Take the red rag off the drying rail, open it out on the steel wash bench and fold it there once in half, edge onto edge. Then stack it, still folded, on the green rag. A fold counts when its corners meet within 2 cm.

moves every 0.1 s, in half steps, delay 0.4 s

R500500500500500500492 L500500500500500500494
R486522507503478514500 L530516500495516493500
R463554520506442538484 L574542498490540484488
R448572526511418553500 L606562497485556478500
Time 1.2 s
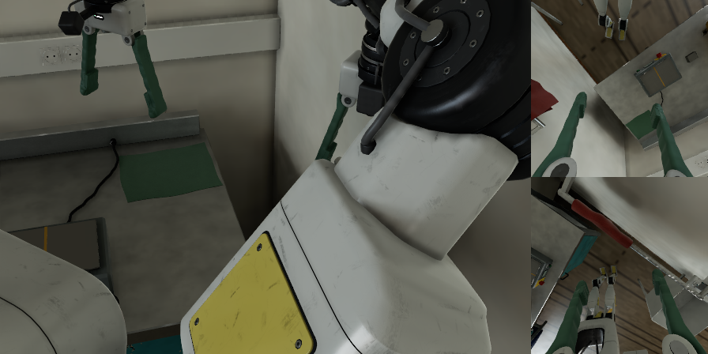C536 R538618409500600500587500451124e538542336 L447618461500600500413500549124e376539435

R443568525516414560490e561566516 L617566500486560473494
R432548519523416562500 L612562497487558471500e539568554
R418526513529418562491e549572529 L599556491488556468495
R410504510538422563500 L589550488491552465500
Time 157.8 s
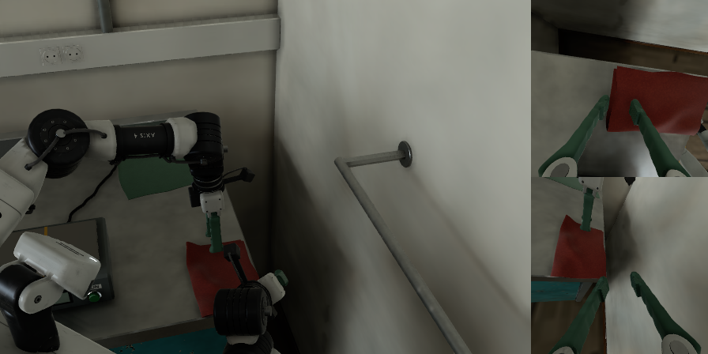C536 R507720460518560578581446523044e548735371 L476742514504600500524499403041e412647472

hold
hold
L501512497
L501508497500500500493
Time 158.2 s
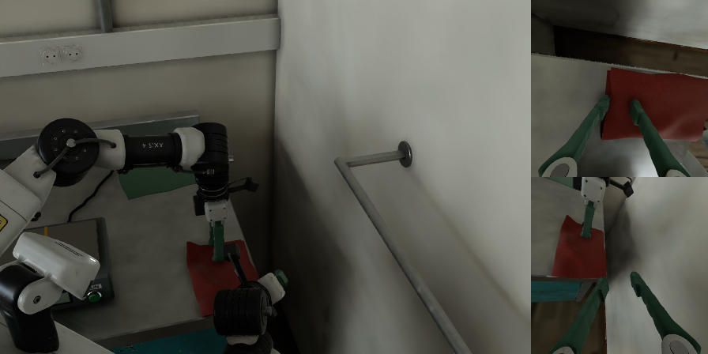C536 R507720460518560578581446523044e548735371 L477746512503600499523498403041e415650471

L500508496
L502508493499500498490
L502508493499500498490
L502508493498500501490
L502506493
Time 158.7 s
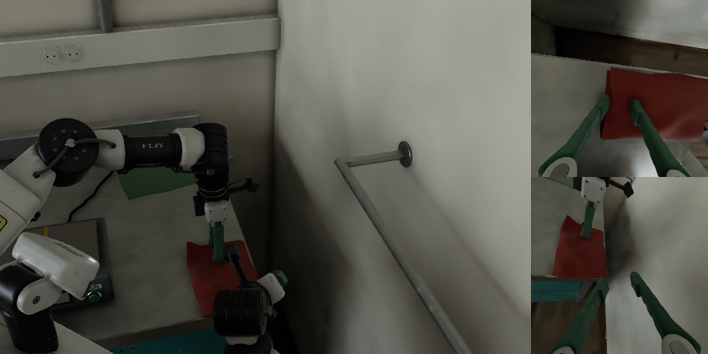C536 R507720460518560578581446523044e548735371 L477746512502600500523499403041e415650471

L502506493500500500490
L502506493
L500504494500500500494
L502504493
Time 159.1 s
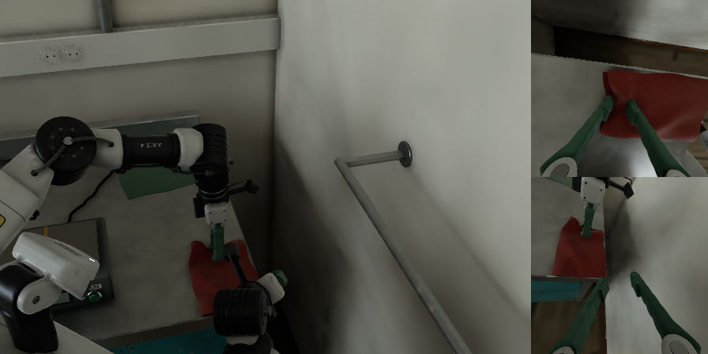C536 R507720460518560578581446523044e548735371 L477747511503600499523499403025e415649471

L502504493500500500495
L501504491
L500502494
L500502496
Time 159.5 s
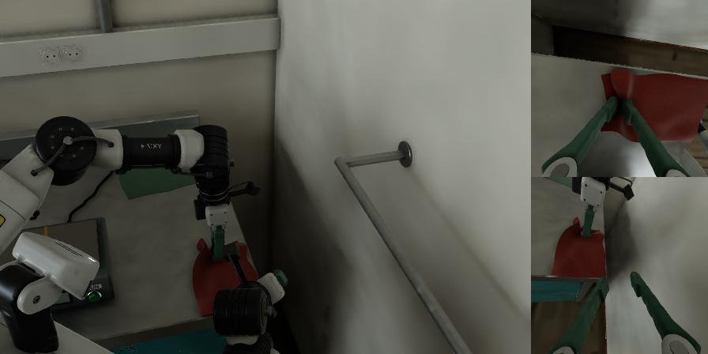C536 R507720460518560578581446523044e548735371 L478747509503600499524498403008e414649472

hold
hold
hold
L497488503504500500500
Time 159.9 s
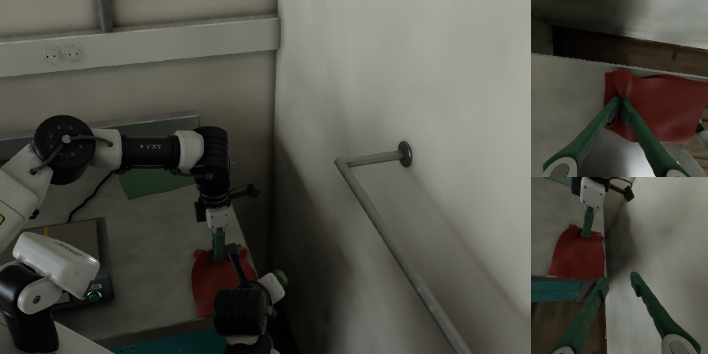C536 R507720460518560578581446523044e548735371 L478747508503600499524499403002e414649472

L495474508508498499500
L495466510511496500500
L495468508511496500500
L496468508511496500500
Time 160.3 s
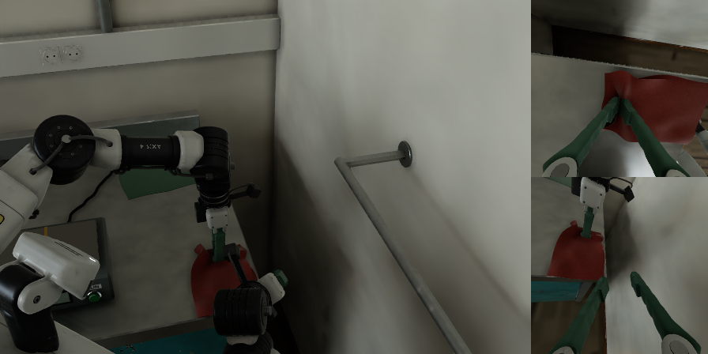C536 R507720460518560578581446523044e548735371 L478747507503600499524499403002e414649472

L496470508509498501500
L498480505506498500500
hold
hold
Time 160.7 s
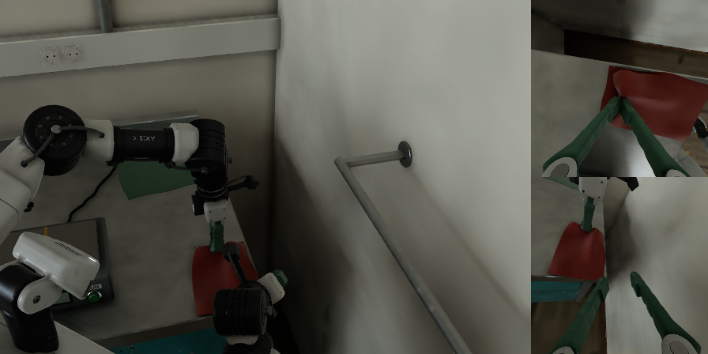C536 R507720460518560578581446523044e548735371 L477741509503600506526506404002e411644472

hold
hold
hold
hold
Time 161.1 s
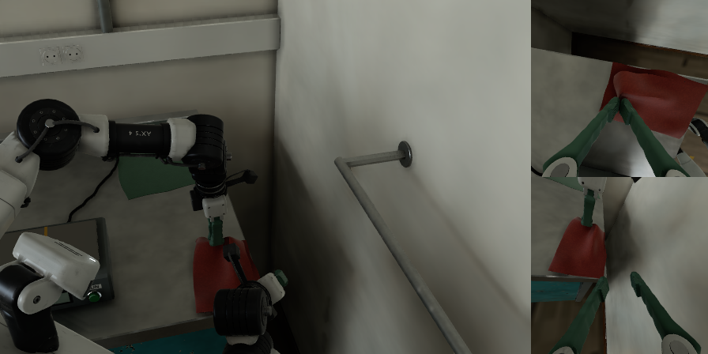C536 R507720460518560578581446523044e548735371 L477737510503599511527510404002e410640471

L502510512498504501500
L504520522496506500500
L503524525493506498500
L502522523493506498500
L503520520493504498500
L504520518495504498500
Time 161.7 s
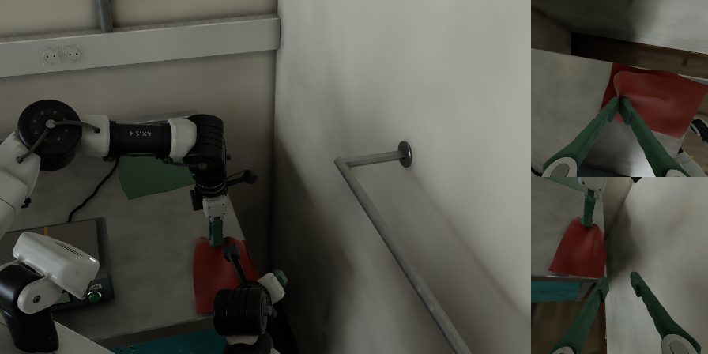C536 R507720460518560578581446523044e548735371 L477737511503599511526510404002e411641471

L504518518495504498500
L505516513493504498512
L504506505493504498500
L500498496496502500527
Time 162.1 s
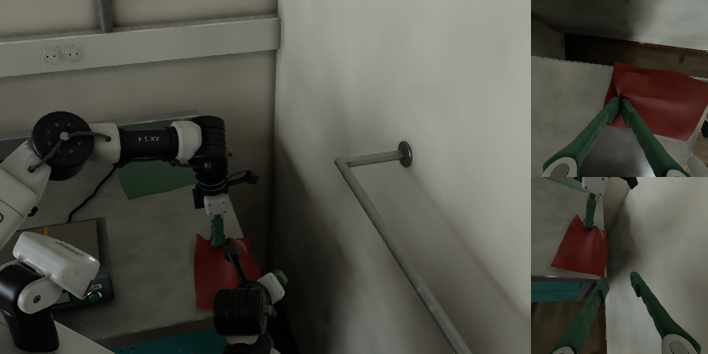C536 R507720460518560578581446523044e548735371 L477742516504600505522504403002e414647471

L500492494496502500500
L500492494496502500518
L502492493496502500500
L501492491496502500516
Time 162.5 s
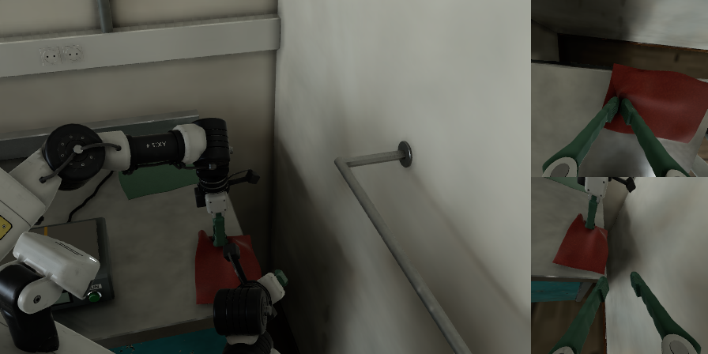C536 R507720460518560578581446523044e548735371 L478745519505600500520499402004e418652470

L498490490495500498500
L497492492
L499494496497500499500
hold
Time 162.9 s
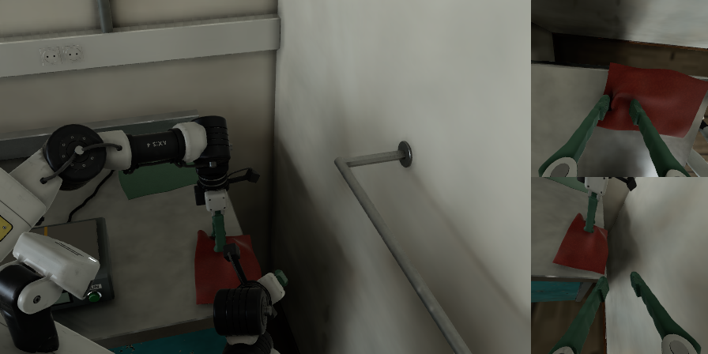C536 R507720460518560578581446523044e548735371 L478744517506600496518496402040e418651470

hold
hold
L498486501509490501500
L499472503516478503500
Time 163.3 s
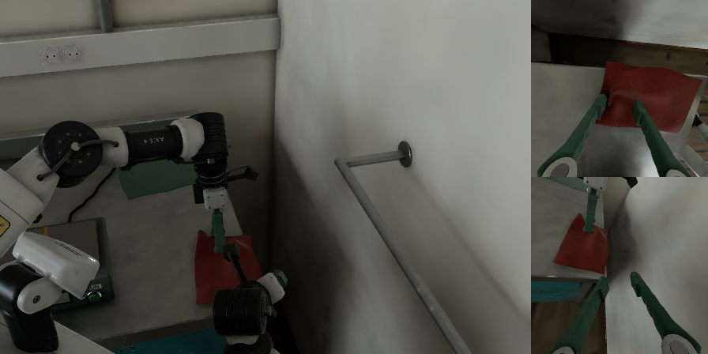C536 R507720460518560578581446523044e548735371 L478742516507600494518493402052e417650470

L501470502518466502500
L503482501513456501500
L501490504510446498500
L500498504507438495500
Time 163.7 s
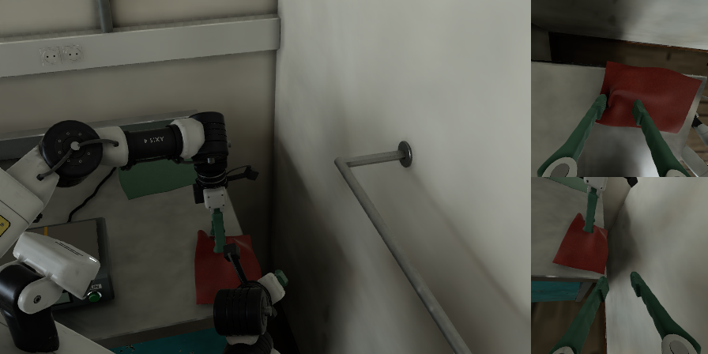C536 R507720460518560578581446523044e548735371 L478741516506600496521495402052e416649471

L499500503506434493500
L499500503504432494500e502500499
L499500503505432496500
L501500502507434495500e512496491
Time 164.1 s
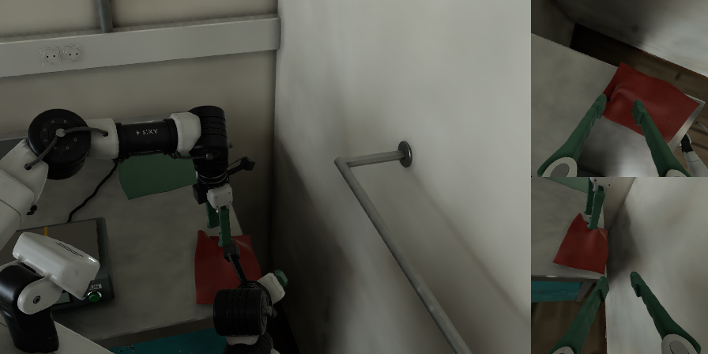C536 R507720460518560578581446523044e548735371 L478736516505599509550505414052e413645471

L501502502507434495500
L499500503505434496497e520500486
L499504503505436496500
L501504504507440495500e524504485
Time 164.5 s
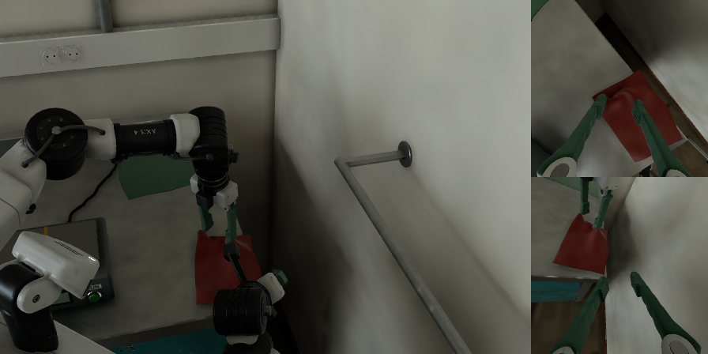C536 R507720460518560578581446523044e548735371 L478736517504599514583505444052e412646472

L501510502505450496500
L499514503503464497500
L498524501502478499500
L499526503502488499500
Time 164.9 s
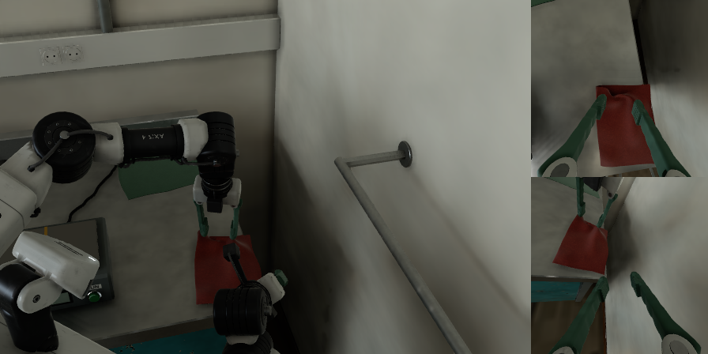C536 R507720460518560578581446523044e548735371 L478736517499598519599503490052e416647470

L500520500
hold
hold
hold
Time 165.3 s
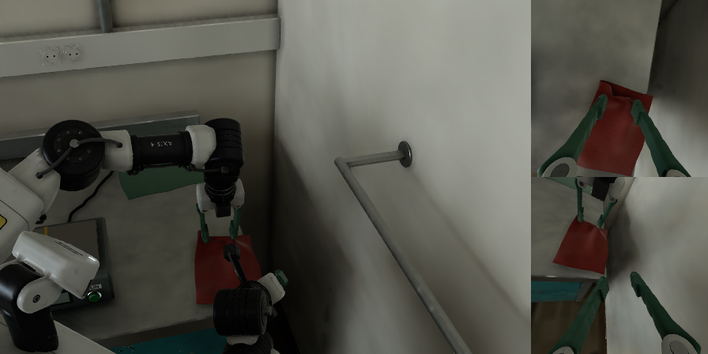C536 R507720460518560578581446523044e548735371 L478739518495598521597500523049e420650468

L501510502
L501520502
L500524500
L500522500
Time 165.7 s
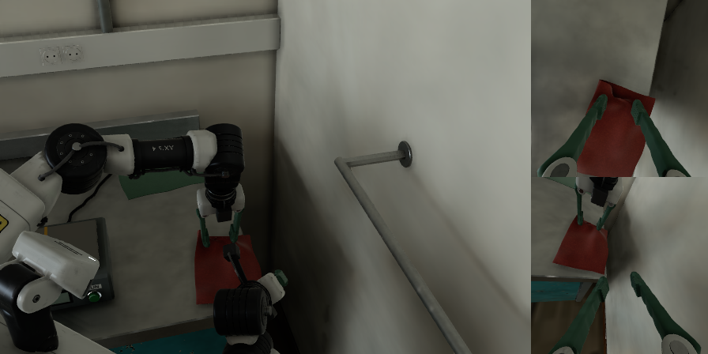C536 R507720460518560578581446523044e548735371 L478742518494598521596500527049e420651469

L500514500e498518507
Le499522509
hold
L501512502498500501506e503520501
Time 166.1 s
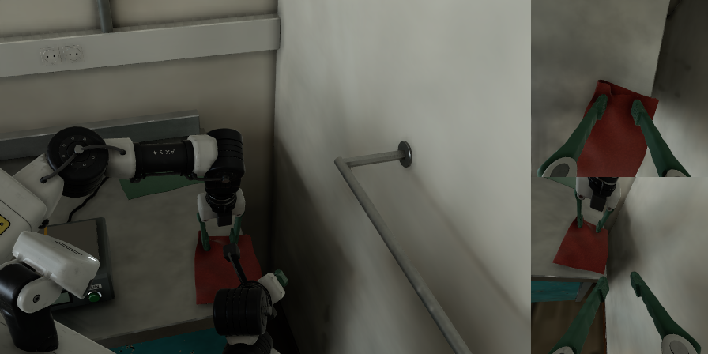C536 R507720460518560578581446523044e548735371 L478746518494598521596500527049e420653469

Le505516502
Re506496498 L503512503500500500511
L506512504
L505512502
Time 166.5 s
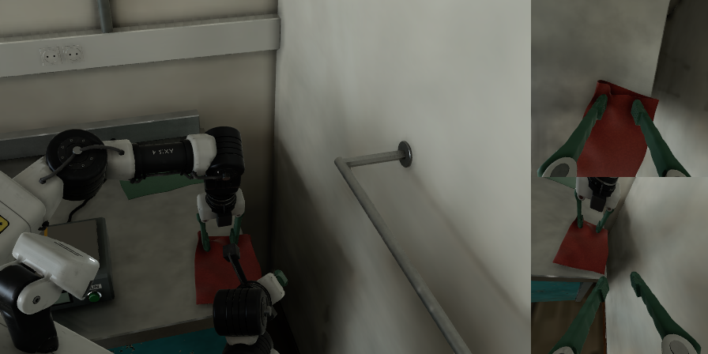C536 R507720460518560578581446523044e548735371 L478746518494598521596500526049e420655470

hold
Le503520503
Re502502499
L503512501501500502506
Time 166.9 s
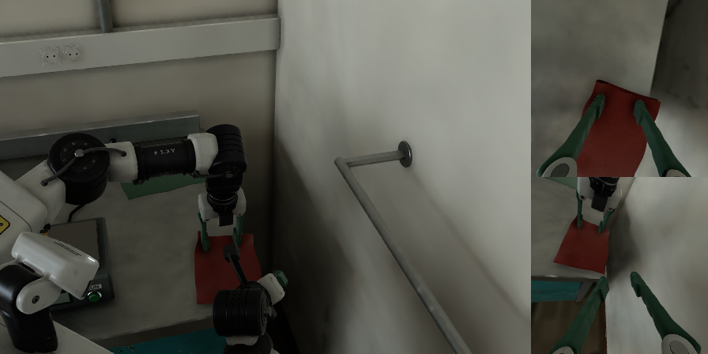C536 R507720460518560578581446523044e549734371 L479746518495598521596500526059e421657470

L503512501501500502500
L506512504500500500510
L506512504
L505512502
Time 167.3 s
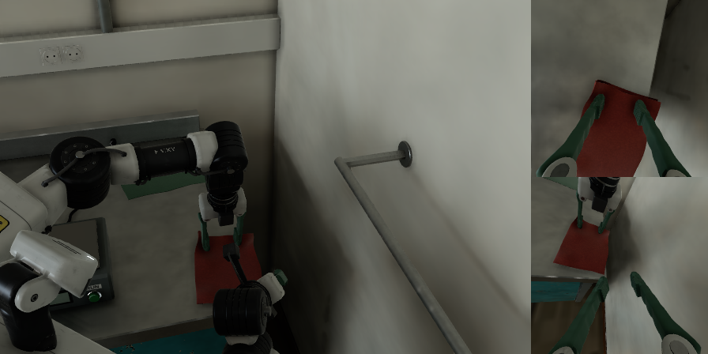C536 R507721460518560578581446523044e548734370 L479746518495598521596499527059e421659470

hold
hold
hold
L502500499
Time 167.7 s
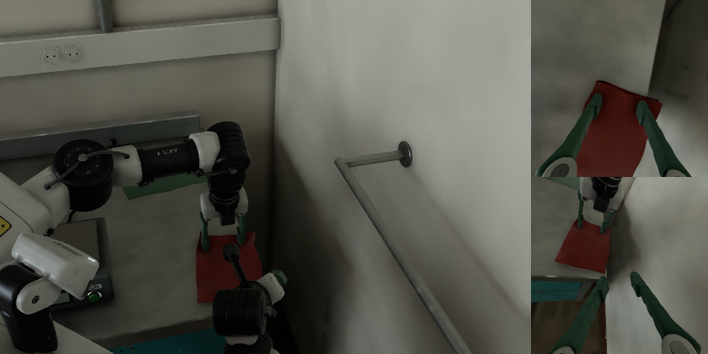C536 R507720460518560578581446523044e548734371 L480746519495597522596499527069e423660469

L500488500502502499500e489478506
L494480502506506498497e468468516
L486474503505510496490e452462526
L480478503500514494486e441464530
L474484505499518492479e433462531
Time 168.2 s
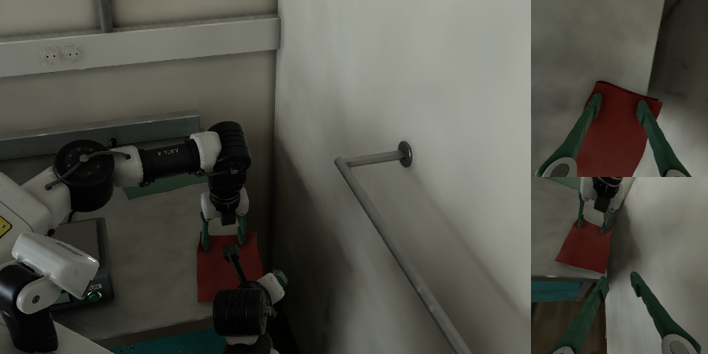C536 R507720460518560578581446523044e548735371 L480745519495597522596500526070e423660468

L470494507499518492500e428466531
L470500505497516492497e437476525
L472506504496510495500e447486519
L477512502497506497500
